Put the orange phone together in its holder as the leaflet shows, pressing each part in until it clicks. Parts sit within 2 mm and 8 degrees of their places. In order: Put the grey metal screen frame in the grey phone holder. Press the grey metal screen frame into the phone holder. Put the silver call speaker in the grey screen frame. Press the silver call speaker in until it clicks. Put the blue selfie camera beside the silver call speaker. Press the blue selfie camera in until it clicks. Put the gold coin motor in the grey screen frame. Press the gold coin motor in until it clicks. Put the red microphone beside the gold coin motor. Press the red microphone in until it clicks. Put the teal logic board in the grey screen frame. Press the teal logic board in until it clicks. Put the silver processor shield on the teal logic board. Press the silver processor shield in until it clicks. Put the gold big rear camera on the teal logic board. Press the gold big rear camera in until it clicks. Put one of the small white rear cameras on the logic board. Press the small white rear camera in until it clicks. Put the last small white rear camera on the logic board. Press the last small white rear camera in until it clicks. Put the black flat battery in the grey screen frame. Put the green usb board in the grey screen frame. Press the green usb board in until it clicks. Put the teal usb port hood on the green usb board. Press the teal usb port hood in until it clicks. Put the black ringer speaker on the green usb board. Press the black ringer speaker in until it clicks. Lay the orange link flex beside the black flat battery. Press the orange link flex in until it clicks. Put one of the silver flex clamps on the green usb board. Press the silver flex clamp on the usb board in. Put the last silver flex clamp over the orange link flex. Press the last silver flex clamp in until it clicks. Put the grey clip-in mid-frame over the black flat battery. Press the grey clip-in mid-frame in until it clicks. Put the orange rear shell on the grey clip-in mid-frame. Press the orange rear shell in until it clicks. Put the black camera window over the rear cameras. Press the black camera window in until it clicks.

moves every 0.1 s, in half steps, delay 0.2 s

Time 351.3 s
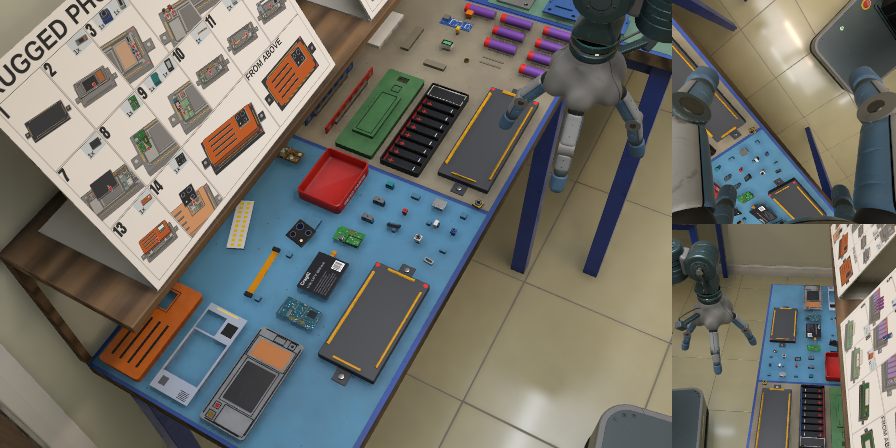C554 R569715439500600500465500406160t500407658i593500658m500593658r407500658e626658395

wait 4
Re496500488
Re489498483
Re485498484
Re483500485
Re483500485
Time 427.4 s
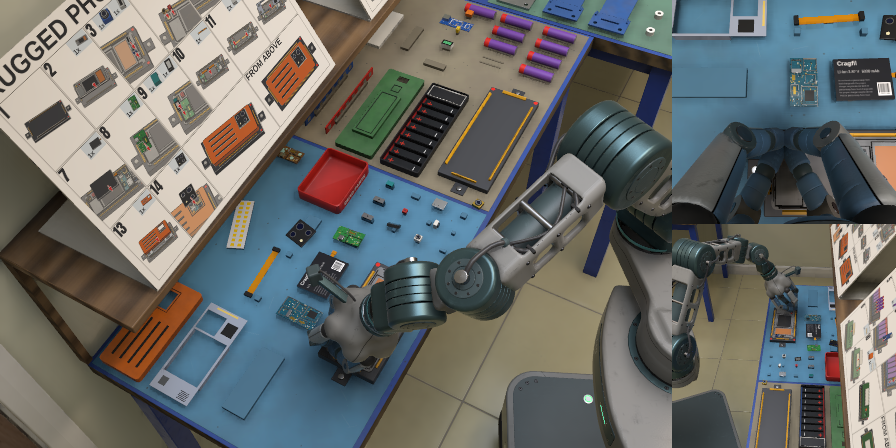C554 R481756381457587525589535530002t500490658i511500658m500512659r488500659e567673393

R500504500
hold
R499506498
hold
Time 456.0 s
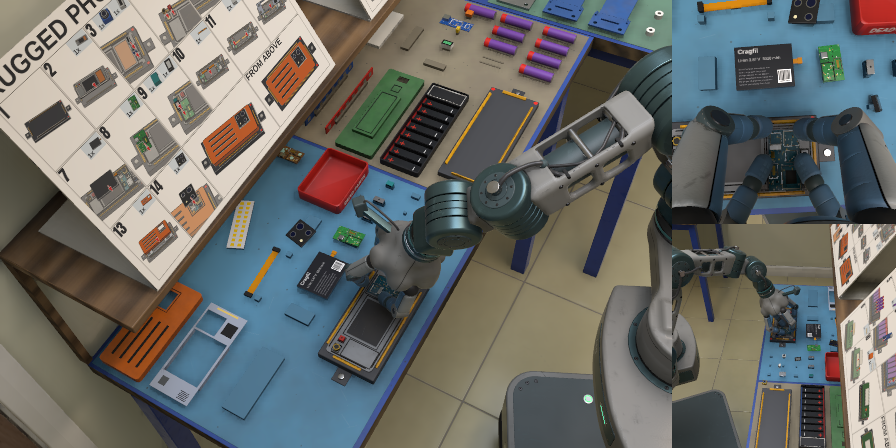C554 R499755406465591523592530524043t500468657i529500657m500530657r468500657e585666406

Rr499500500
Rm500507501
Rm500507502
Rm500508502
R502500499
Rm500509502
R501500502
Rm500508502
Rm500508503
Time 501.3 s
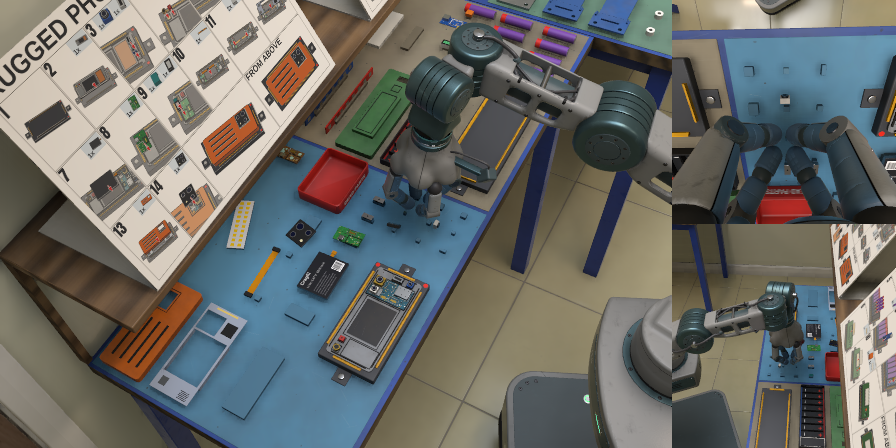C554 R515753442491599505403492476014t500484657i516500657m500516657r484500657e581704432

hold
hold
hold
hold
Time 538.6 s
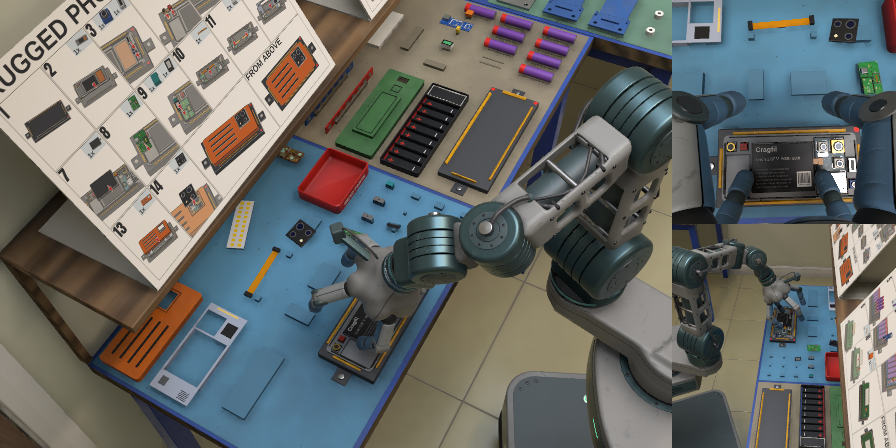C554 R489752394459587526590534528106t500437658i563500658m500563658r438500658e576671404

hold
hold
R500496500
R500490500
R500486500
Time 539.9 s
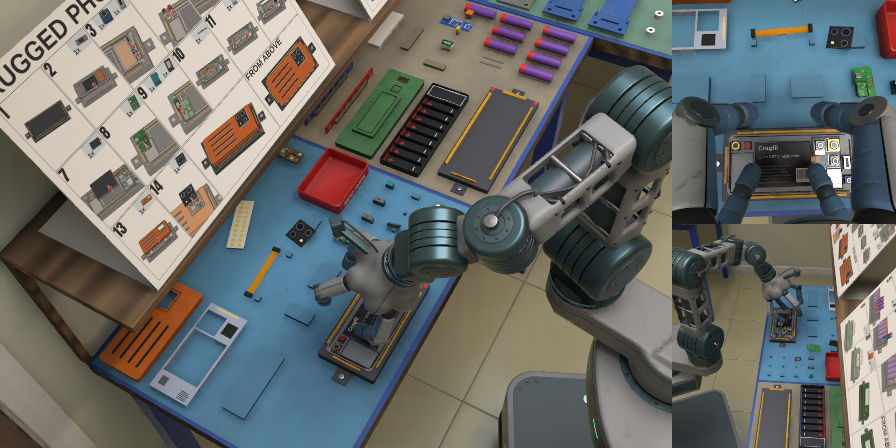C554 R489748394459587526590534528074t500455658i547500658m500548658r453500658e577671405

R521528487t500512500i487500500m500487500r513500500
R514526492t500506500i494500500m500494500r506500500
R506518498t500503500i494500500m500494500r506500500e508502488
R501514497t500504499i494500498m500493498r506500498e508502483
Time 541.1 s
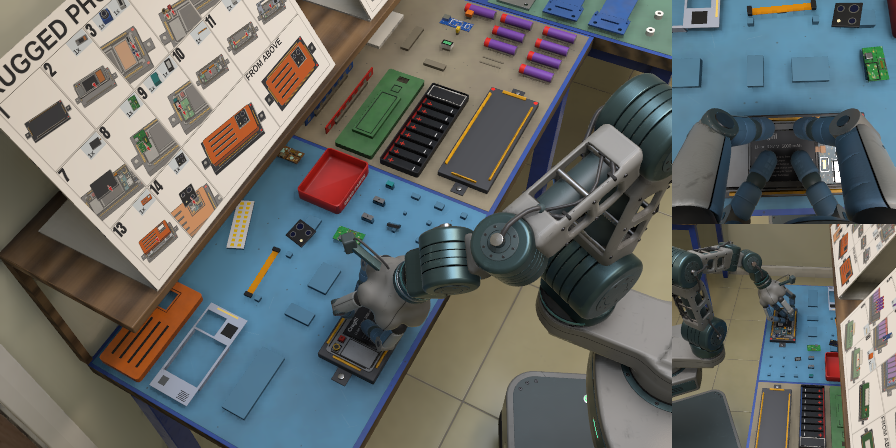C554 R493755392458587526590535527030t500474658i526500658m500523656r477500656e579672402

R501480502t500473500i528500500m500542500r458500500
R498470501t500473500i530500500m500548497r452500497
R498470501t500481499m500541494r459500494
R498482501500500500500m500512498r488500498
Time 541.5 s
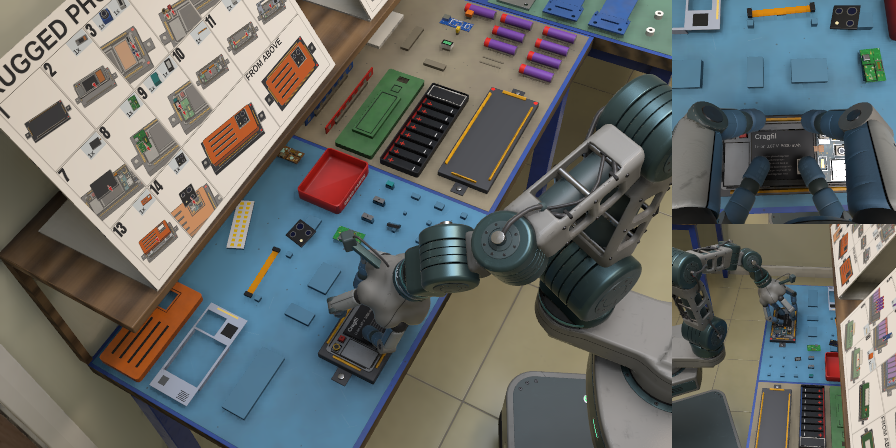C554 R493753392459587526590534528067t500457658i542500658m500543658r457500658e579672402

R500494500m500494502r506500502
Rm500487503r513500503
Rm500490502
R500498504t500506500i495500499m500492501r508500501
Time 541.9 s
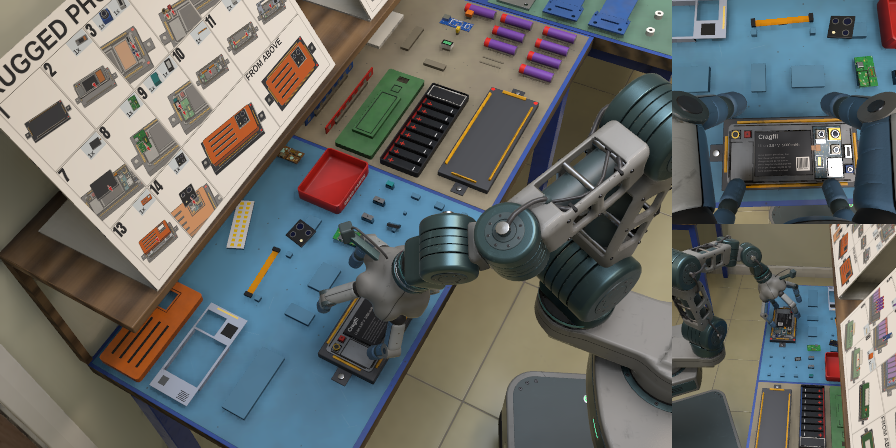C554 R493749392459587526590534528116t500438657i562500658m500573655r427500655e580673402

R494494522499498498500t500513501i489500500m500486501r514500501
R489488546496496495500i488500500m500487501
R483492572495494493500t500512500i488500500m500488500r512500500
R480498591494494492500t500513500i488500500m500488500r512500500
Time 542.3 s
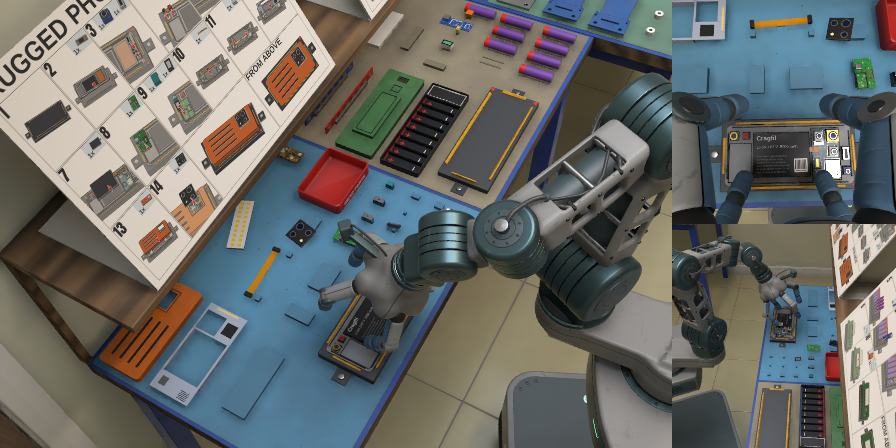C554 R492748394459588525590534528097t500444657i558500658m500560657r440500657e581673403

R479502598494494492500t500513500i488500500m500488500r512500500
R477506599495492493500t500513500i487500500m500488500r512500500
R476510597495492493500i487500500m500487500r512500500
R479514594495494493500t500506500i493500500m500488500r512500500
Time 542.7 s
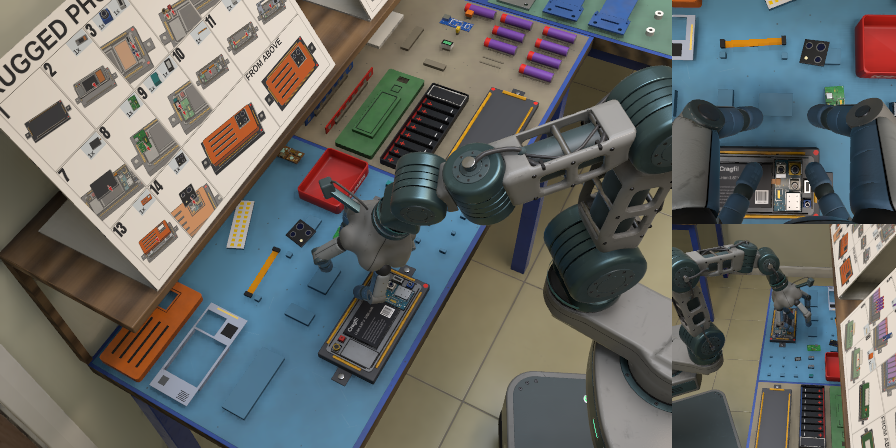C554 R488748412464591520591529531065t500460658i543500658m500544658r455500658e580672405

R484516574498494494500t500504500i494500500m500494500r506500500
R489514550498496496500i496500500m500495500r506500500
R495506524t500504498i494500498m500495498r504500498
R499502507t500501500i498500500m500498500r502500500
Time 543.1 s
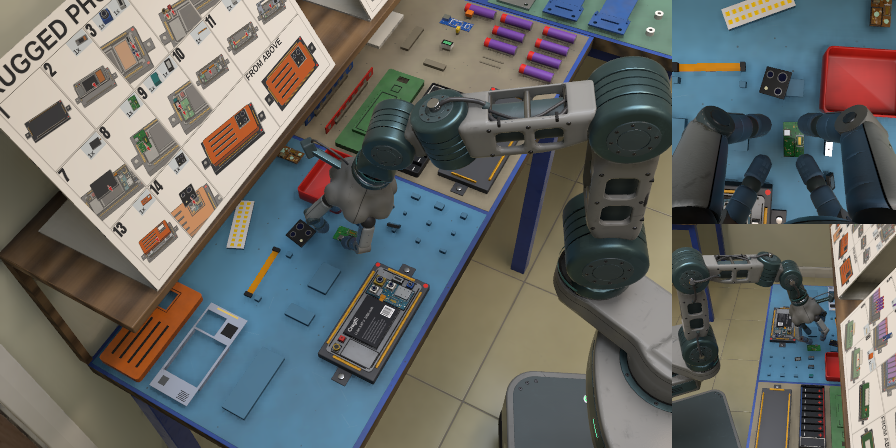C554 R484751431468594515590525535042t500470658i532500658m500531658r468500658e573672409

R500500500500500500500r501500500
hold
hold
R497512499
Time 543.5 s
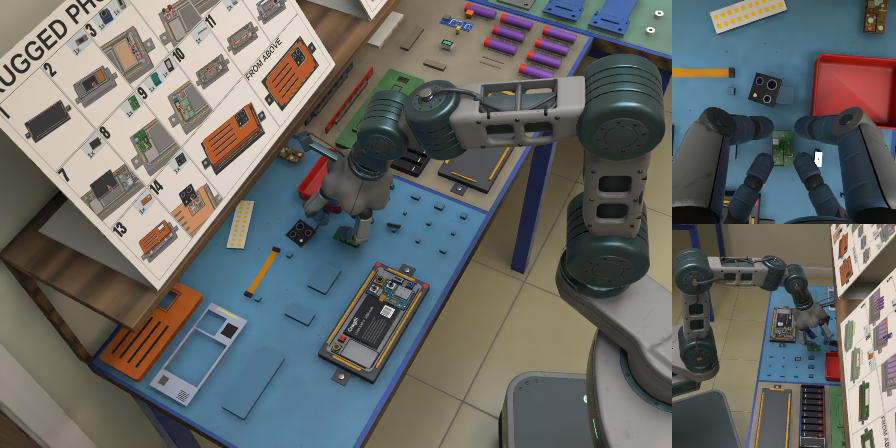C554 R483752435469594515590524535037t500472658i528500657m500528657r471500657e571672410

R497524499
R497528499500502500500
R500522500
R500516500
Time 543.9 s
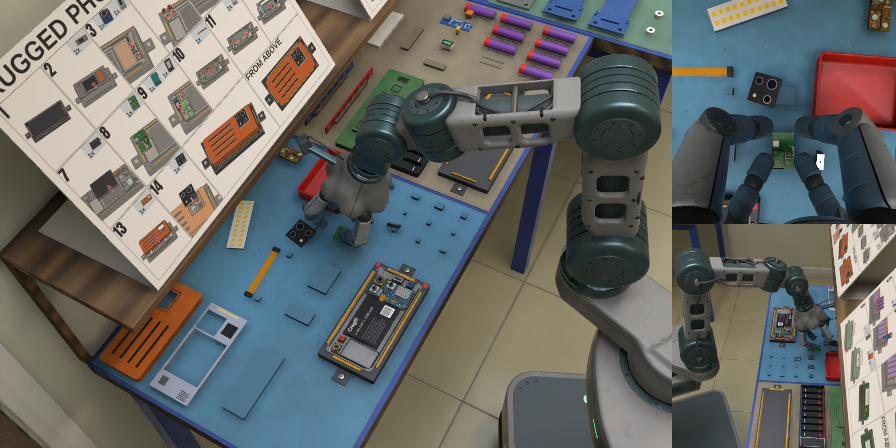C554 R483754435469594515590524535038t500472658i528500658m500529658r471500657e570672411

R500512500
R500508500
R500506500t500507500i493500500m500493500r506500500
Rt500503499i497500499m500497499r502500499
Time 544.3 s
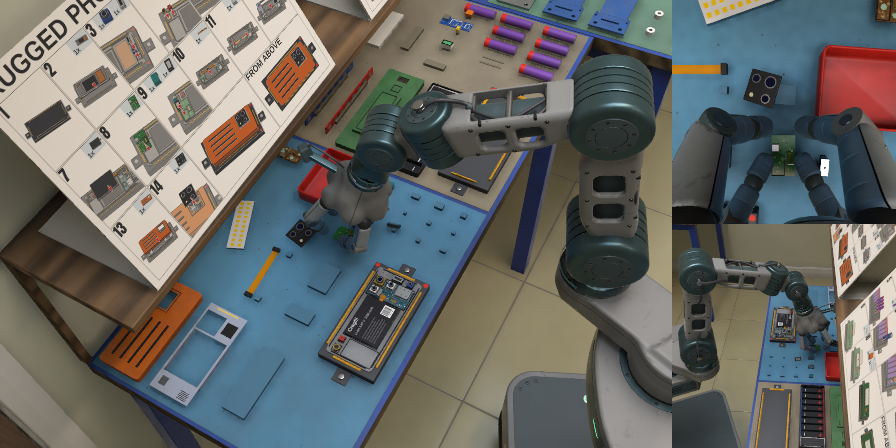C554 R483758435469594515591524534038t500472658i528500658m500529658r471500657e569673411

R500502500501500502500t500505498i492500497m500492497r507500498
R500500500t500506500i495500500m500495500r504500500
R500500500500500500500t500504501i497500501m500501501r499500501
R500500500t500503500i498500501m500501500
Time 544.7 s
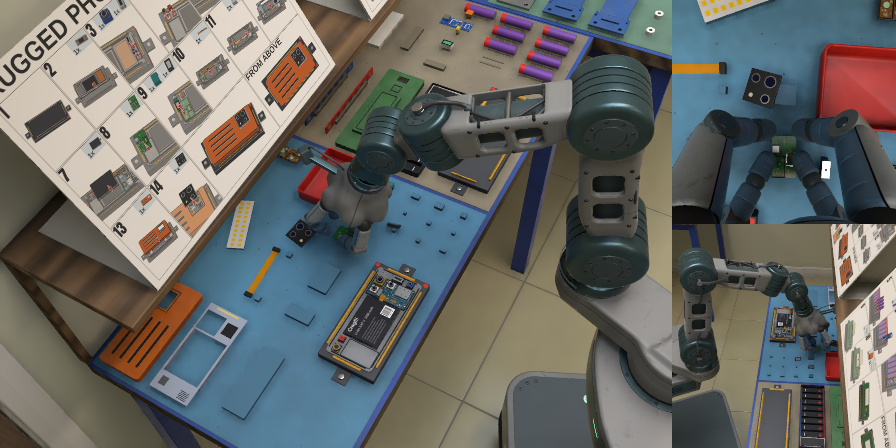C554 R483759435469594515591525535029t500476657i524500657m500525657r475500657e569673411

Rm500496498r503500499
Rt500504498i494500497m500491497r508500497
Rt500506497i490500495m500487495r513500495
Rt500507497i490500495m500486495r514500495
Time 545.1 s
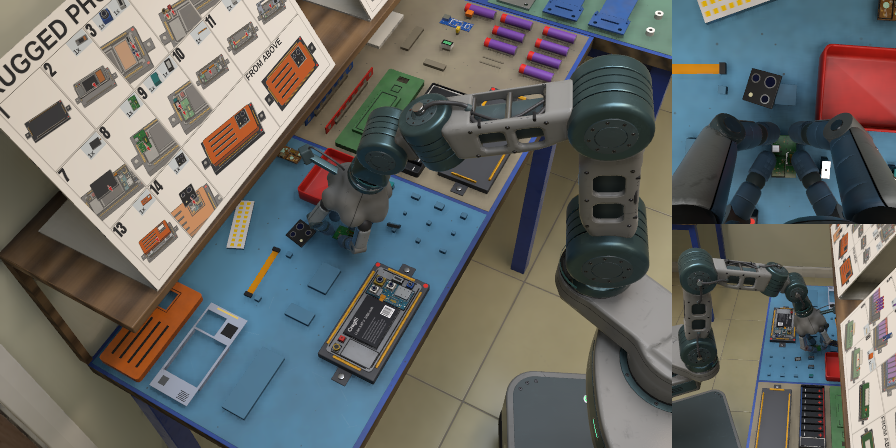C554 R483759435469594515591525535024t500481657i520500657m500524657r475500658e569673411

hold
Rt500502499
Ri498500499r514500494
hold
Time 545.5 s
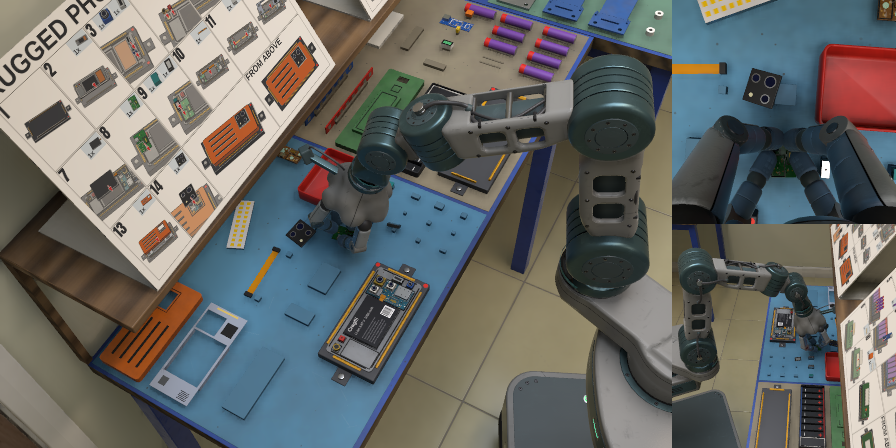C554 R483759435469594515591525535015t500488654i511500653m500522657r476500658e569673411

R500500500
R500496500
R500488500
R500478500m500488494
R500472500
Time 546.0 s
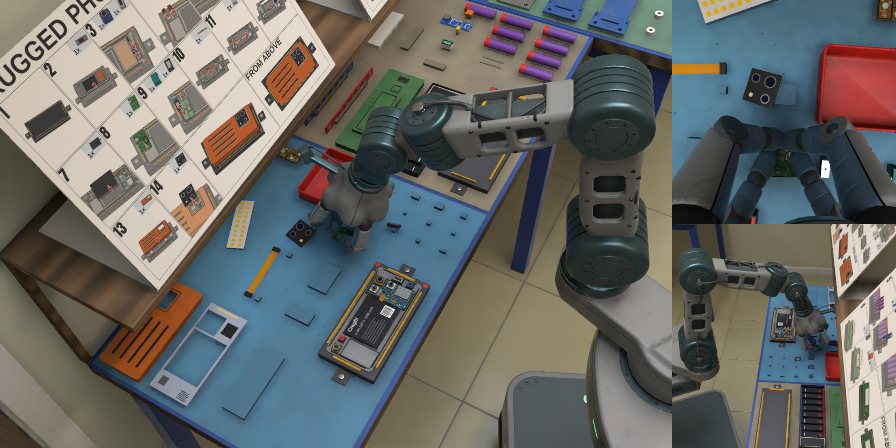C554 R483759435469594515591525535015t500488654i511500653m500521658r476500658e569673411

R500472500
R500478500
hold
hold
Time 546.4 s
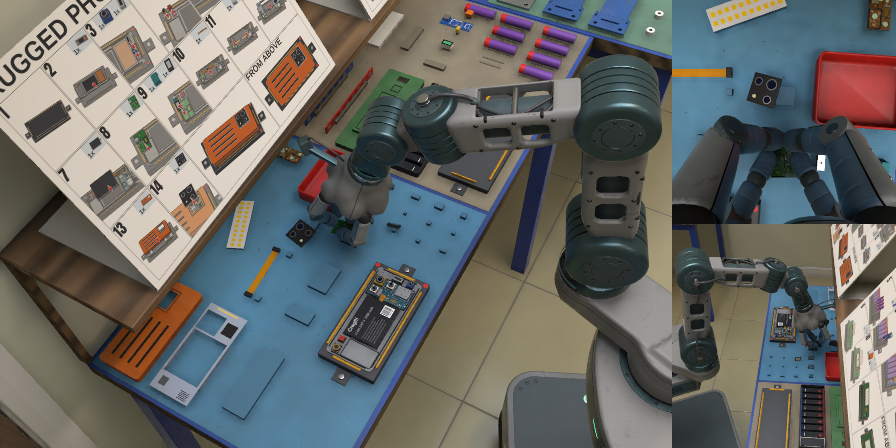C554 R483753435469594515591525535014t500488654i511500653m500521657r475500658e571672410

hold
R501496478e504498498
R503490451499502498500e509498490
R507488423500506500500e510498478
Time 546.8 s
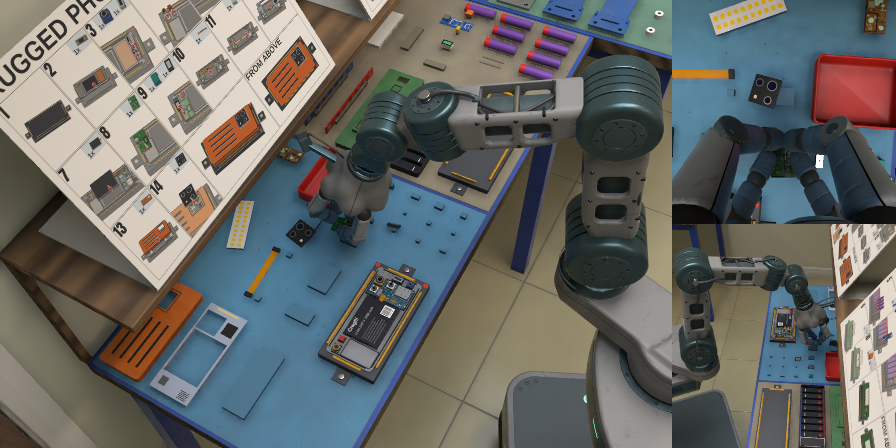C554 R483752435469594515591525535014t500488654i511500653m500521657r475500658e571672410

R506490406500506500500e510498472
R507492399500506500500e503498471
R508496397499508498500e496498471
R508500397499508498500
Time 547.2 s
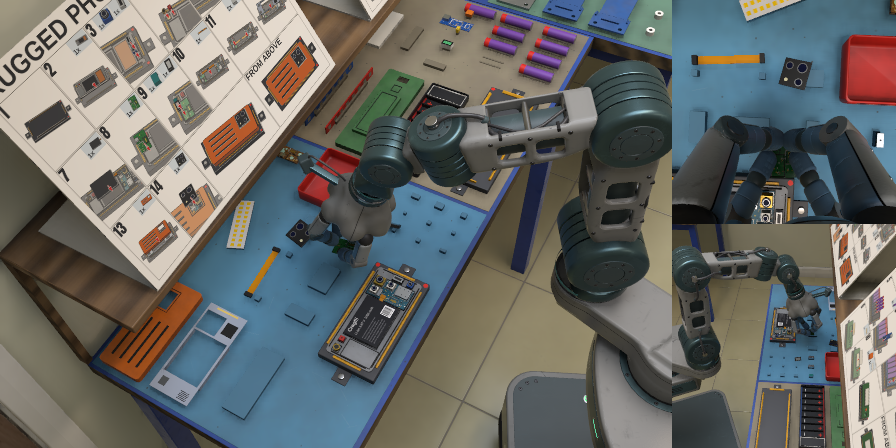C554 R484750420469594516592525532014t500488654i511500653m500521657r475500658e573672406

R509504398500506500500
R509510398502506499500
R507514404500506500500
R505518424499506498500
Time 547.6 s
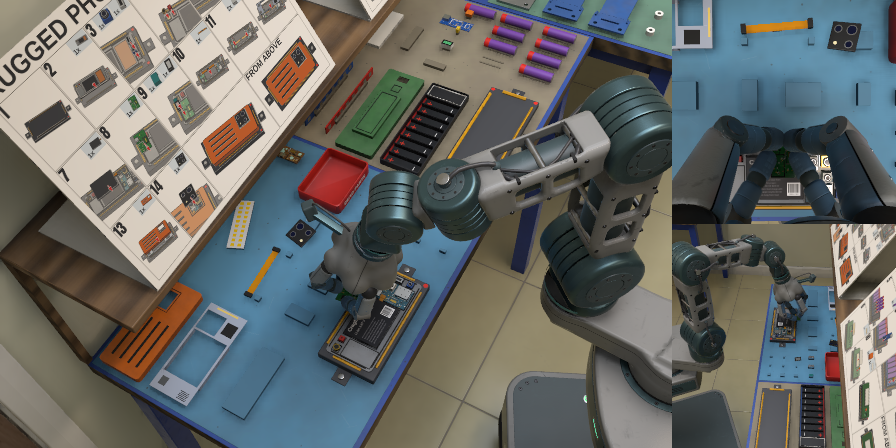C554 R486750397470594517593525527014t500488654i511500653m500521657r475500658e572671400

R505516450
R502510475500502500500
hold
hold
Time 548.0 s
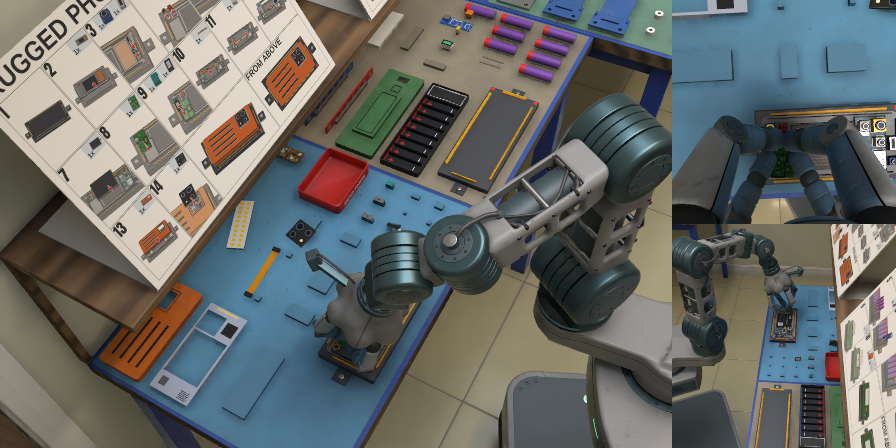C554 R487753381472594519594524523014t500488654i511500653m500521657r475500658e568671393

hold
R500500500
R500502500
R501506502e503500492
R502508504e504500490
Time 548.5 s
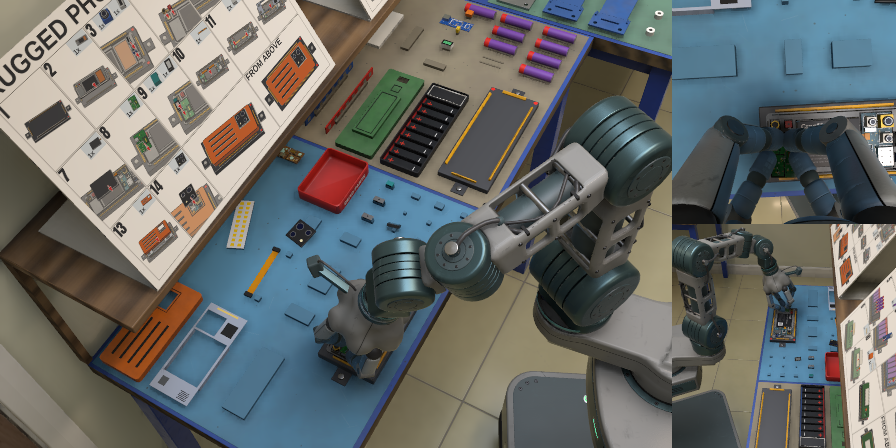C554 R487754380471594519594524522014t500488654i511500653m500521657r475500658e568671393

R501506502e502500490
R501506502e501500493
R500504500
R500502500t500499500i500500499m500490495r513500494
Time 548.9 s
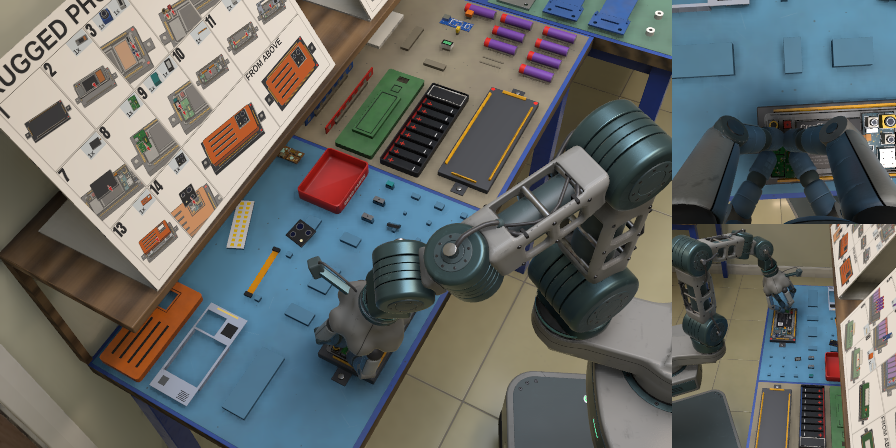C554 R487755380471594519594524522014t500488654i511500653m500521657r475500658e569671391

R500502500t500493502i507500502m500497498r506500497
Rt500485503i516500504m500506500r498500499
Rt500484503i518500505m500509501r494500500
Ri514500503m500510501r493500500
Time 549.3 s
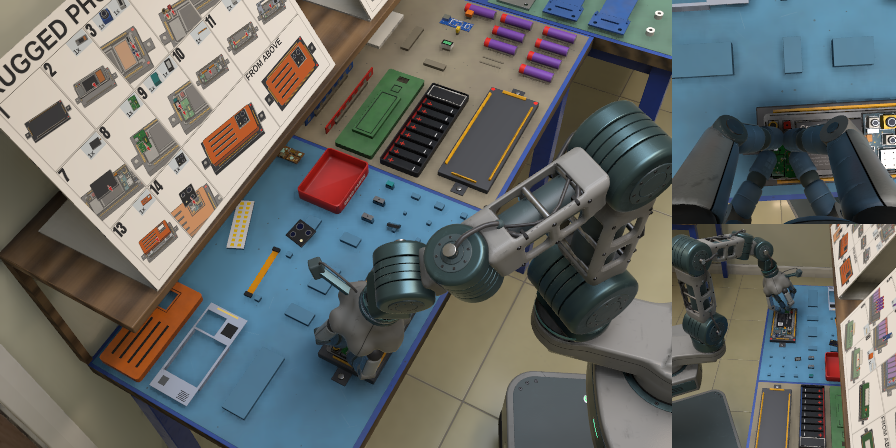C554 R487756380471594519594525522017t500485655i512500653m500521657r475500658e569671391

Ri507500501m500510501
Rm500510501r498500500
Rm500509502
Rm500509503
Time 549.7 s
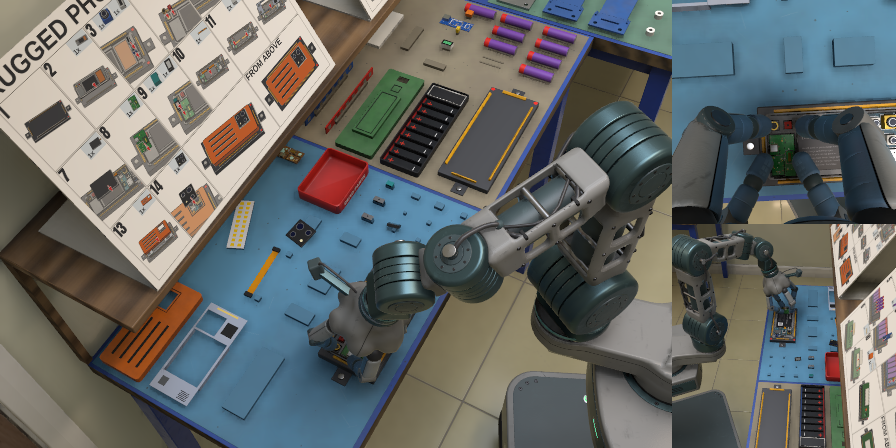C554 R487756380471594519594525523037t500470658i530500657m500526656r470500658e569671391

Rm500509503
R501500502m500510503
hold
Rm500510504
Rm500510504
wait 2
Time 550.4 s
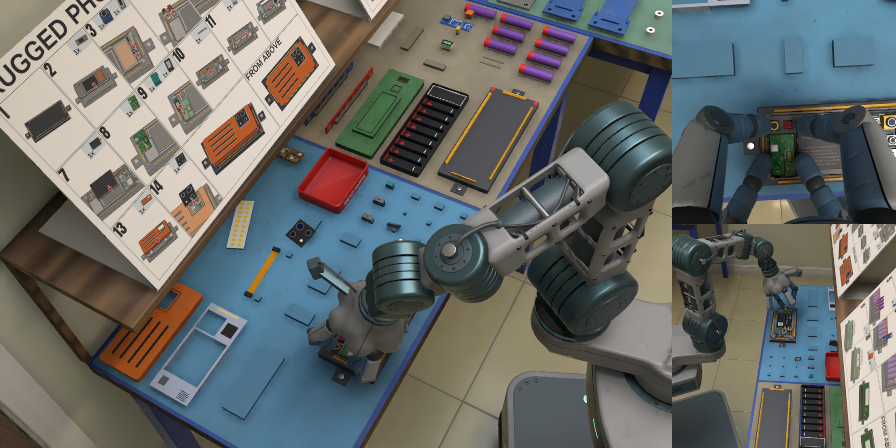C554 R487755380471594519594525523041t500470658i530500657m500530656r469500658e569671391

R501498502m500510503
R501494502t500494500i506500500m500517503r495500500
R500488500t500490500i510500500m500521502r491500500
R499486498m500519500
R488490492m500507499
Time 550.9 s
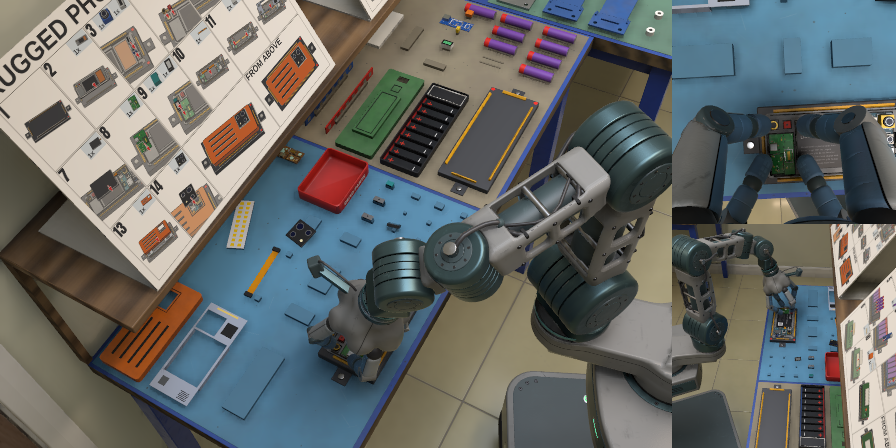C554 R487754380471594519594524522048t500468658i531500657m500535658r468500658e569671391

R476496484m500494498
R472500479m500490499r499500500
R474500480
R485504489
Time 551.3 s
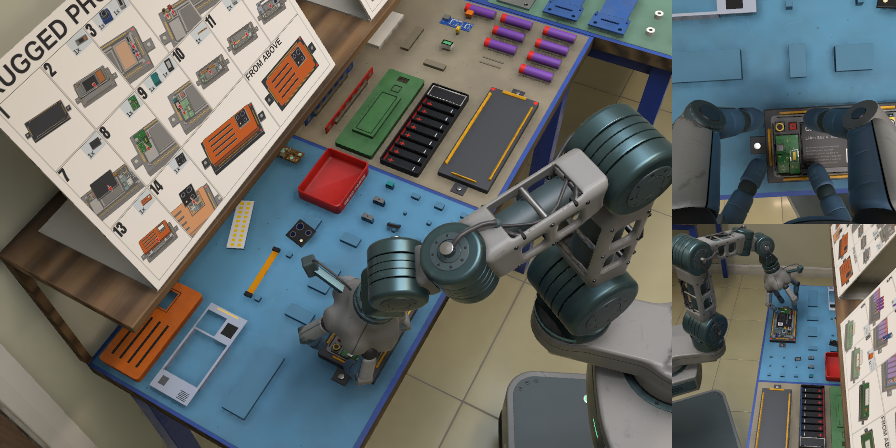C554 R485752379471594519594524522070t500460658i540500657m500549658r460500658e567671389

R494512496500500500500m500498500
R500512500
R500510500
hold
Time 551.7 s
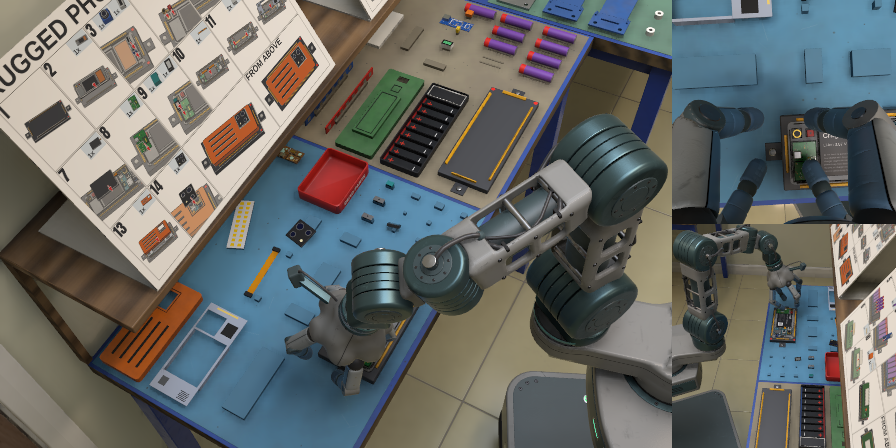C554 R481754376472594519594524522063t500460658i540500657m500541658r460500658e563672387

R499502503
R500500500
hold
R502502499
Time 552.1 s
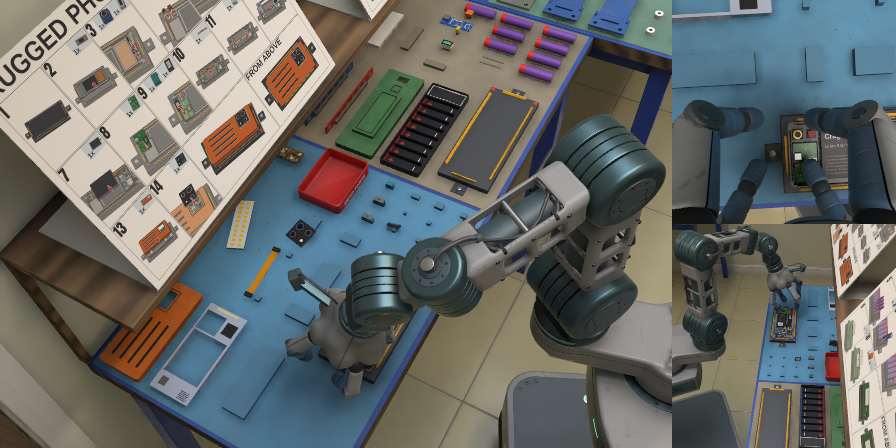C554 R481755376472594519594524522062t500460658i540500657m500540658r460500658e563672386

hold
R499502503
Rm500501500
R498504501
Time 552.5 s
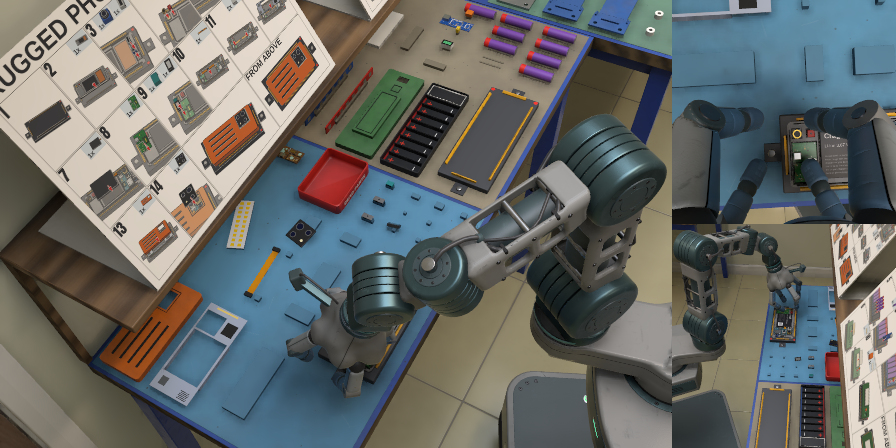C554 R481755376472594519594524522061t500460658i540500657m500540658r460500658e563672387

R500506500
R502508499
R501510497
Rm500504501
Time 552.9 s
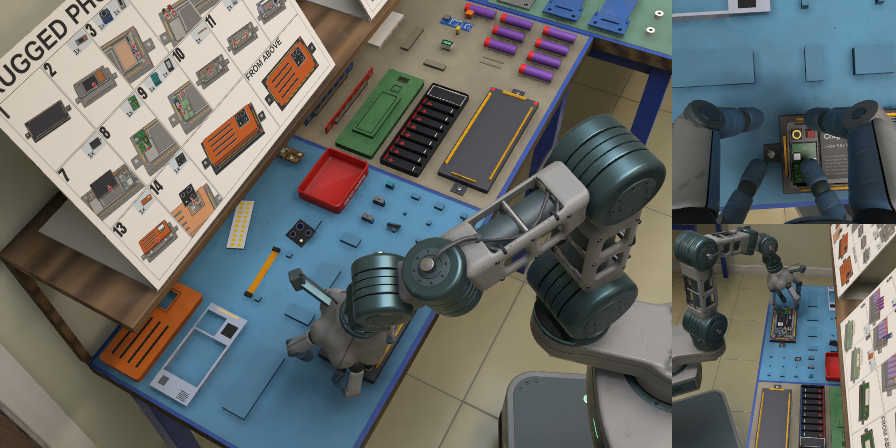C554 R481755376472594519595524522060t500460658i540500657m500538657r460500658e562672386

hold
R501502502m500506502
R502498506
R504498509m500507502
R506498508m500507502
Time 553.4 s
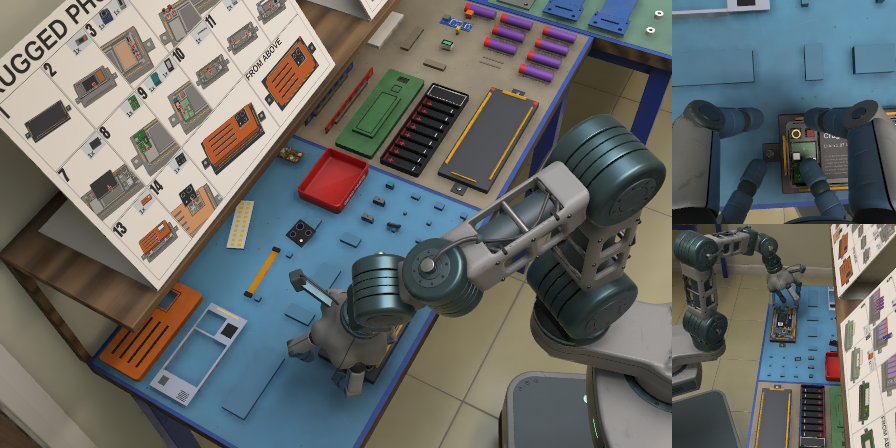C554 R482756376472594519595524523059t500460658i540500657m500537656r460500658e563672386

R506496504
R506492500m500502501
R504490498
R503486501m500499500
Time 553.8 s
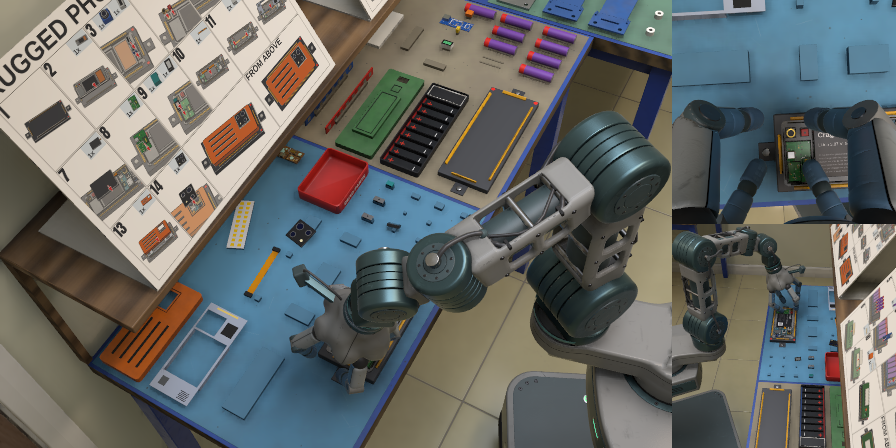C554 R483755377472594519594524522063t500460658i540500657m500542658r460500658e564672388

R507478517m500498499
R511474530m500498499
R508482523m500498499
R503494507
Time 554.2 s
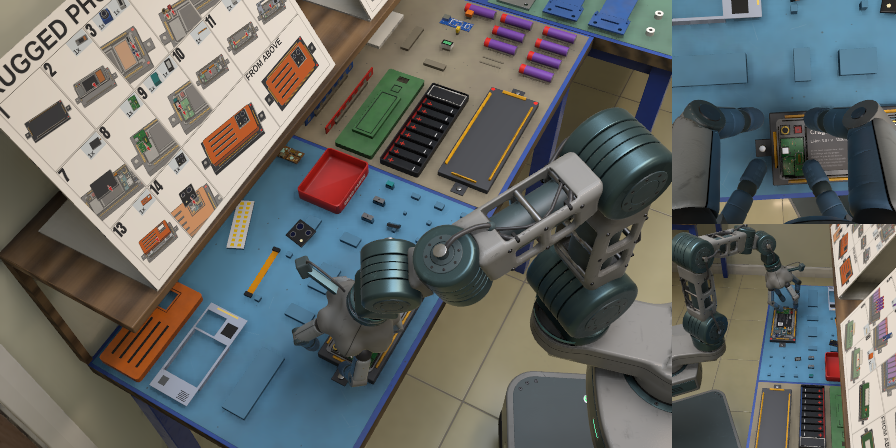C554 R484751379471594519594524523063t500460658i540500657m500542658r460500658e566671389

hold
hold
R507496527501488502500t500506500i494500500m500495500r507500500
R517490556501474502500t500512500i488500500m500489500r513500500
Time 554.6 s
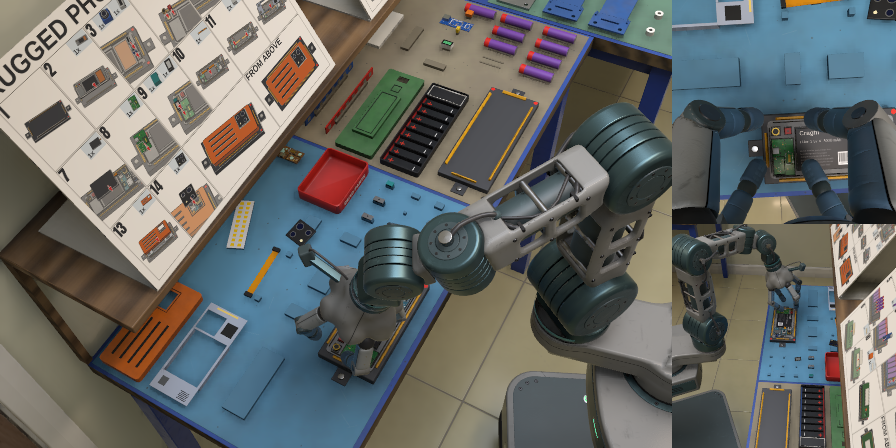C554 R485749381472594519594524522062t500460658i540500657m500541657r460500658e568671390

R529490588501460502500t500512500i488500500m500489500r513500500
R532494606501450502500t500513500i488500500m500488500r513500500
R536498615499448503500t500511500i488500500m500488500
R537500617499446503500t500506500i495500500m500490500r506500500
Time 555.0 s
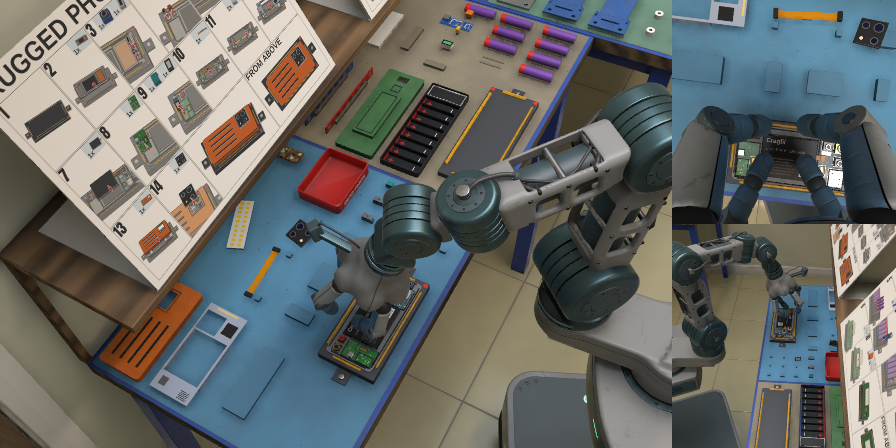C554 R489748395467593513586525544040t500471658i529500657m500531657r472500658e577672398

R536500615500446504500t500504500i495500500m500495500r505500500
R535502618499446503500t500502499i497500499m500498499r503500499
R535504618499446503500t500506498i492500497m500494497r508500497
R535508618497446503500t500501500i499500500m500499500r501500500
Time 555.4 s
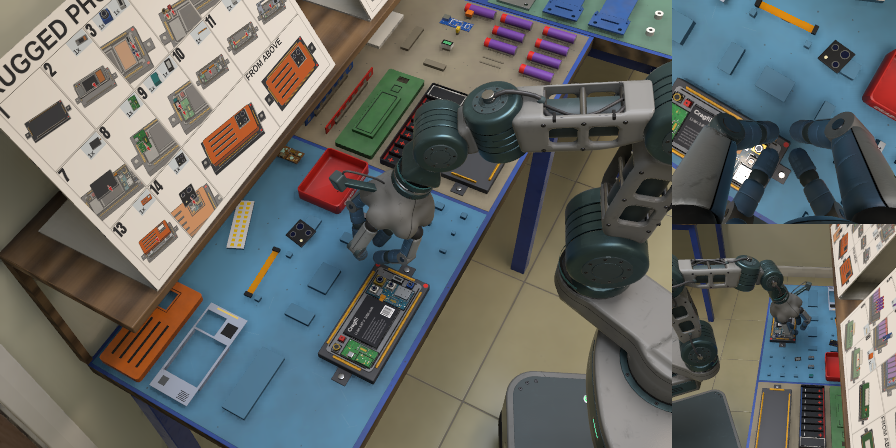C554 R496748420462593499562526574021t500480658i521500658m500520657r480500658e590672407

R535508618497446503500t500499501m500500501
R533510619497446503500
R530512618497446503500
R530514611497448503500
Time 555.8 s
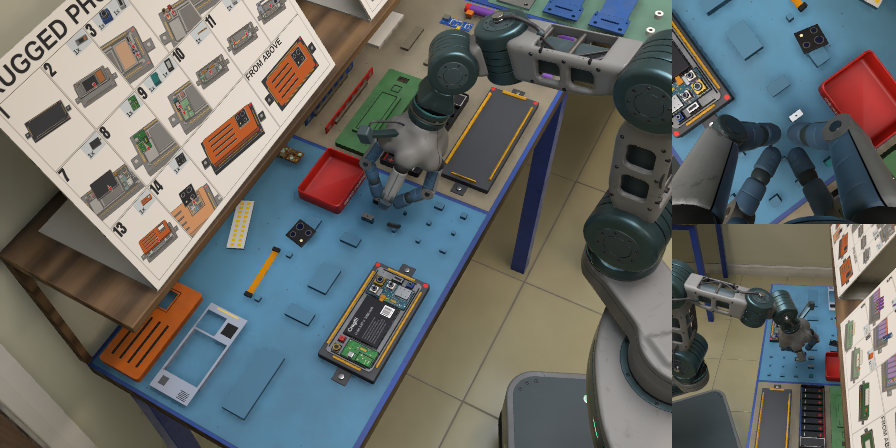C554 R504749445464592482526528592018t500482658i518500657m500519657r482500657e587672420

R525514589496458502500
R517512560498472501500
R507508527500486500500
hold
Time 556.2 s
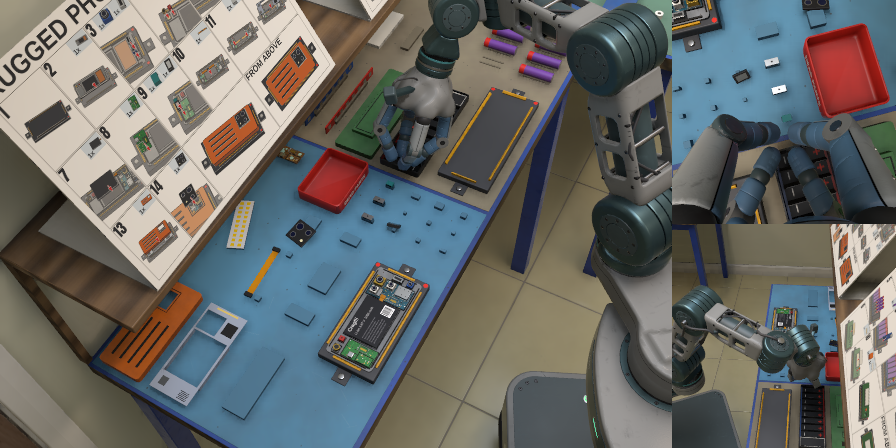C554 R511751466471591469493530595019t500481658i519500657m500519657r482500658e578679442

R497500499
hold
hold
R478510474
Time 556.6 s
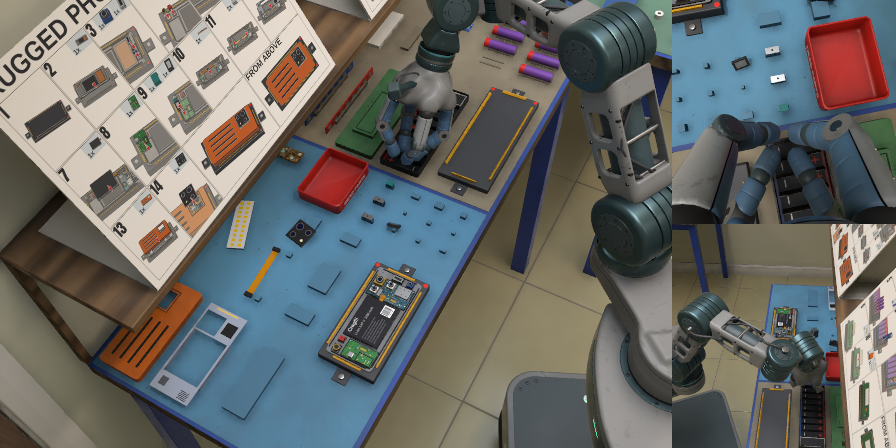C554 R511752468472591468489530595019t500481658i519500657m500519657r482500658e577682447

R457520451
R457524451
R471520469
R487516486e499502498
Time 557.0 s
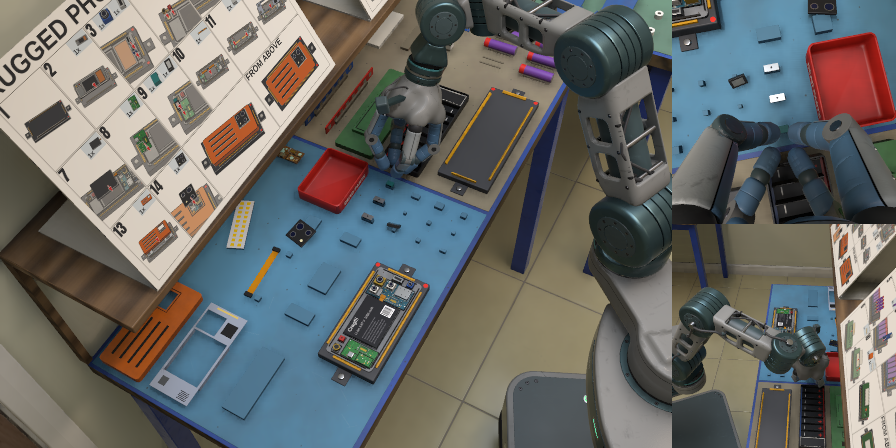C554 R505755461472591468489530595019t500481658i519500657m500519657r482500658e575681444

R496512495
R501508502
R500506500t500506500i495500500m500495500r505500500
hold
